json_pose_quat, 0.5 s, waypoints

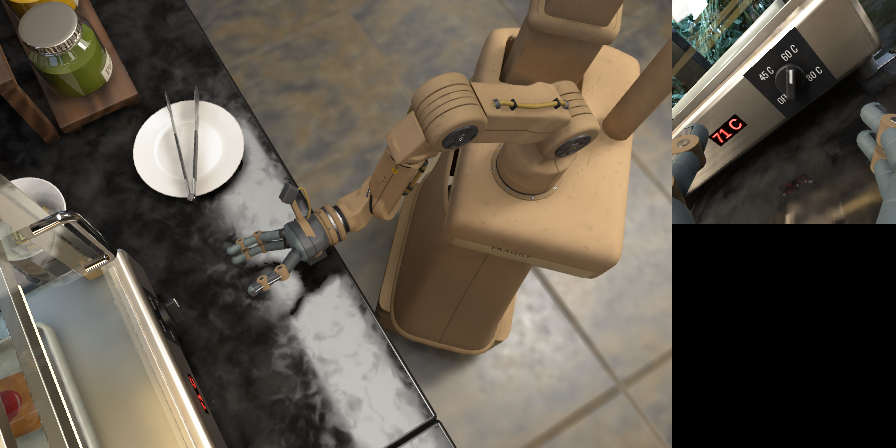R 370 -384 967, 71 -71 0, -55 -55 -63, 93, tips 0 -55 123, 10 52 124, -10 53 124. Camera 570 -198 1761, -35 -9 -93, -26 97 0
{"arm": {"position": [0.370, -0.384, 0.967], "rotation": [0.038, 0.526, -0.473, 0.706], "gripper": 0.093, "thumb": [0.000, -0.055, 0.123], "index": [0.010, 0.052, 0.124], "middle": [-0.010, 0.053, 0.124]}}

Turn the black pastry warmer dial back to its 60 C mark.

{"arm": {"position": [0.369, -0.383, 0.966], "rotation": [0.037, 0.526, -0.472, 0.706], "gripper": 0.106, "thumb": [0.000, -0.064, 0.123], "index": [0.010, 0.063, 0.124], "middle": [-0.010, 0.063, 0.124]}}
